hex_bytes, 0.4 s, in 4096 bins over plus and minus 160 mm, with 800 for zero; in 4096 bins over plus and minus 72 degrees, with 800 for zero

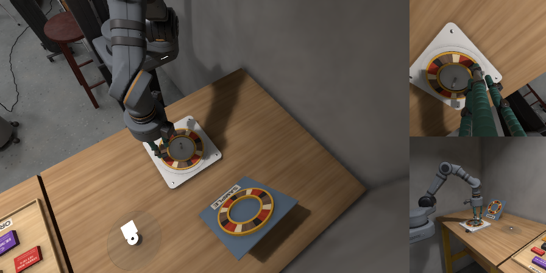R -136 616 276, 1 100 -1, -82 0 -57, 33. Base. Camera 681, 2 89 46, 100 -2 0

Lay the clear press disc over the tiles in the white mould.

800800800800800800BD27F34AB800
